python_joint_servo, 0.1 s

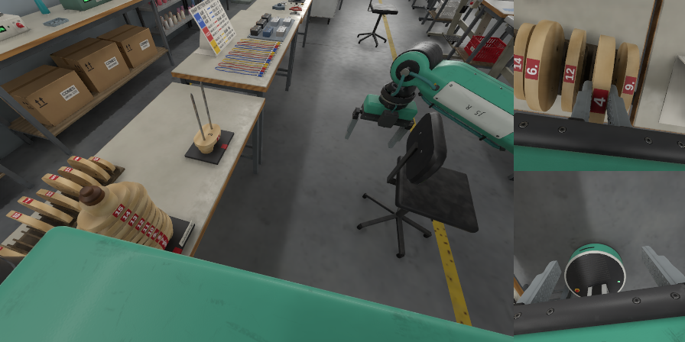R joints 83 41 -75 97 -94 100 -120, 611 -208 1054, 0 0 -100, -9 -100 0, 110. L joints 104 129 -107 64 -88 98 -157, -18 844 913, -2 -32 -95, -100 6 0, 20. Torso joints 675. Base. Camera 125 19 1458, 59 13 -80, 22 -98 0
right.servo_j([1.441, 0.715, -1.316, 1.691, -1.645, 1.746, -2.099])
right.gripper.move(0.110)
left.servo_j([1.811, 2.255, -1.861, 1.116, -1.538, 1.712, -2.745])
left.gripper.move(0.020)
torso.move(0.675)
base.move(0.000, 0.000, 0.000)

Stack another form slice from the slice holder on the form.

right.servo_j([1.440, 0.716, -1.316, 1.692, -1.645, 1.745, -2.100])
left.servo_j([1.729, 2.268, -1.738, 1.156, -1.528, 1.721, -2.677])
left.gripper.move(0.000)
